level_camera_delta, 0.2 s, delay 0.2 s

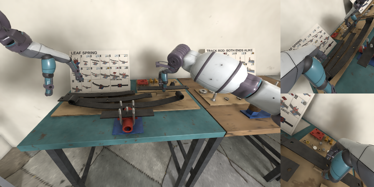R 149 333 636, 0 100 0, -9 0 100, 39, tips 22 28 153, 29 87 154, 5 87 155. L -311 199 410, 0 100 0, -35 0 -94, 119, tips 21 14 152, 30 -130 154, 6 -130 154. Base. Head -4 31. Camera 402, 0 52 86, 100 0 0

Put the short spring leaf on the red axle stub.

R500488498500500500485t501531491i500480494m501488496 L500499499 B500500500
